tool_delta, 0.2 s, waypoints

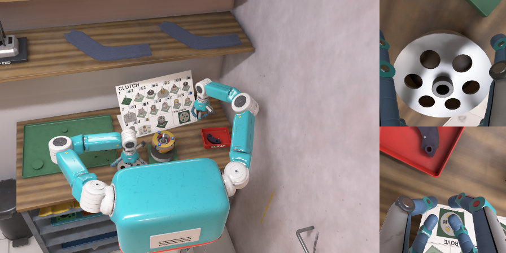R 175 1428 1313, -1 100 0, -99 -1 14, 24, tips 0 -19 123, 19 0 123, 0 19 123, -19 0 123. L -165 1506 1021, 0 100 -1, 100 0 5, 126, tips 0 80 119, 90 0 114, 0 -90 114, -90 0 114. Base. Camera 1555, 6 75 65, 100 -9 0

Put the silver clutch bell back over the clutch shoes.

R500500500500500500501t500500500i499500500m500500500r500500500 L500500518500500500500t500495501i506500495m500494495r494500495 B500500500
